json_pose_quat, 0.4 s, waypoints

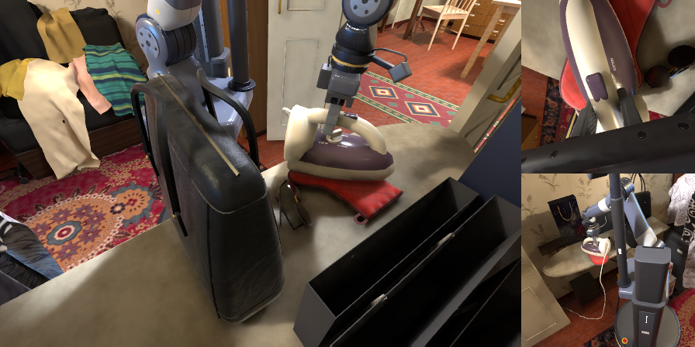R 231 409 982, -1 -9 -100, 99 -14 0, 31. Camera 697 341 1277, -71 -12 -70, -16 99 -1
{"arm": {"position": [0.231, 0.409, 0.982], "rotation": [0.031, 0.755, 0.654, -0.033], "gripper": 0.031}}

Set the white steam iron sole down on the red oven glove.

{"arm": {"position": [0.231, 0.409, 0.980], "rotation": [0.031, 0.754, 0.655, -0.034], "gripper": 0.071}}
